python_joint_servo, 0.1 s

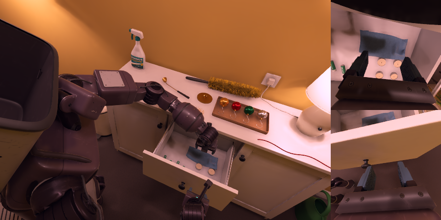R joints 57 79 -43 123 -133 34 -157, 662 -221 150, 50 49 -71, 71 -71 1, 56. L joints 111 30 -80 63 -116 77 -72, 841 -2 123, 23 14 -96, 70 -71 6, 80. Torso joints 72. Camera 360 -423 972, 31 64 -71, 93 -36 8
right.servo_j([0.999, 1.383, -0.755, 2.140, -2.319, 0.591, -2.736])
right.gripper.move(0.056)
left.servo_j([1.931, 0.517, -1.403, 1.099, -2.030, 1.344, -1.253])
left.gripper.move(0.080)
torso.move(0.072)

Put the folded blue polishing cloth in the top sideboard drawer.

right.servo_j([1.000, 1.383, -0.755, 2.141, -2.320, 0.594, -2.736])
left.servo_j([1.925, 0.537, -1.420, 1.131, -2.021, 1.331, -1.362])
